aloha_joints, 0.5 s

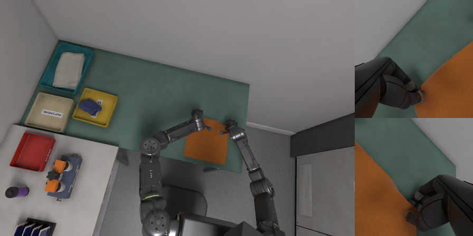R joints 44 15 -49 67 19 -62 39, 636 -108 12, -4 0 -100, 100 1 -4, 5, tips 14 34 102, 17 51 105, 3 52 104, -10 49 103, -23 51 92. L joints 66 23 -86 72 40 -55 59, 636 89 48, -3 0 -100, -100 6 3, 0, tips 12 -33 105, 15 -36 103, 4 -43 106, -10 -38 102, -23 -40 92. Torso joints 759. Base. Camera 217 255 1213, 32 -4 -95, 21 -97 11
[1.150, 0.406, -1.507, 1.250, 0.701, -0.966, 1.026, 0.00, 0.012, -0.033, 0.105, 0.015, -0.036, 0.103, 0.004, -0.043, 0.106, -0.010, -0.038, 0.102, -0.023, -0.040, 0.092, 0.760, 0.268, -0.856, 1.169, 0.330, -1.083, 0.686, 0.06, 0.014, 0.034, 0.102, 0.017, 0.051, 0.105, 0.003, 0.052, 0.104, -0.010, 0.049, 0.103, -0.023, 0.051, 0.092, 0.759, 0.000, 0.000, 0.000]

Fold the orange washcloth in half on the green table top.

[1.151, 0.406, -1.507, 1.249, 0.701, -0.966, 1.025, 0.00, 0.015, -0.052, 0.098, 0.016, -0.031, 0.101, 0.004, -0.037, 0.104, -0.010, -0.038, 0.102, -0.023, -0.040, 0.092, 0.746, 0.277, -0.857, 1.197, 0.323, -1.095, 0.696, 0.13, 0.013, 0.029, 0.103, 0.018, 0.051, 0.105, 0.003, 0.052, 0.105, -0.010, 0.048, 0.103, -0.023, 0.049, 0.092, 0.759, 0.000, 0.000, 0.000]
